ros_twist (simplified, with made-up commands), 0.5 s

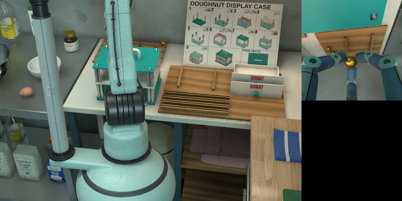R 534 151 220, 36 1 -93, 56 80 23, 19, tips 0 -20 145, 15 8 144, -14 8 144. Base. Camera -1022 -283 1088, 77 15 -61, 17 -99 -3

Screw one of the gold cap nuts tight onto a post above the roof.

twist: {linear: {x: -0.052, y: 0.049, z: 0.005}, angular: {x: -0.16, y: 0.26, z: 0.51}}
gripper: {position: 0.004}
thumb: {thumb_x: 0.000, thumb_y: 0.000, thumb_z: 0.000}
index: {index_x: 0.000, index_y: 0.000, index_z: 0.000}
middle: {middle_x: 0.000, middle_y: 0.000, middle_z: 0.000}
cmd_vel: {linear: {x: 0.000, y: 0.000}, angular: {z: 0.000}}
